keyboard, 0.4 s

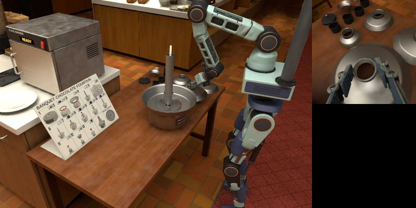R 251 810 1477, -34 71 62, 87 0 49, 52. Base. Camera 923, 1 54 84, 100 -1 0

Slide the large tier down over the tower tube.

> r9 w2 x14
